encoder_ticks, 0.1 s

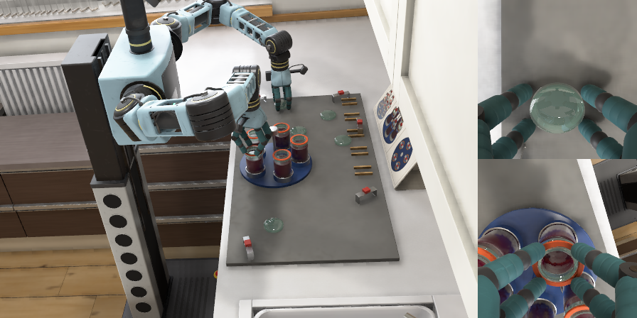R joints 116 40 -111 129 -77 75 106, 339 -99 115, 0 0 -100, -93 38 0, 22, tips 19 -18 131, 19 20 132, -19 21 132, -19 -19 132. L joints 83 69 -95 116 -97 81 -34, 419 278 27, 0 0 -100, 14 -99 0, 42, tips 18 28 131, 19 -30 131, -19 -29 131, -19 29 131. Torso joints 729. Base. Camera 456 -1433 1064, -10 80 -59, 99 5 -9
3370,2500,786,3520,1177,2900,3257,22,19,-18,131,19,20,132,-19,21,132,-19,-19,132,2994,2830,969,3366,941,2969,1658,42,18,28,131,19,-30,131,-19,-29,131,-19,29,131,729,0,0,2048

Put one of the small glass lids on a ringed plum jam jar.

3370,2500,786,3519,1177,2900,3256,37,19,-28,131,19,28,131,-19,29,131,-19,-28,131,2993,2829,969,3365,942,2968,1657,33,18,23,131,19,-24,131,-19,-24,131,-19,24,131,728,0,0,2048
